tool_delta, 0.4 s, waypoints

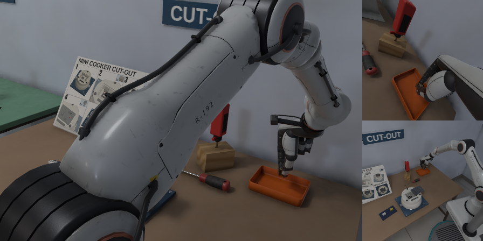R 337 514 873, -1 100 0, 3 0 100, 0, tips 22 51 176, 23 80 178, 9 64 89, -14 61 80, -31 59 73. Base. Camera 590, 2 39 92, 100 -5 0

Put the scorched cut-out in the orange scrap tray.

R500500505500499500500t502518494i503483494m500500500r500500500l501500500 B500500500
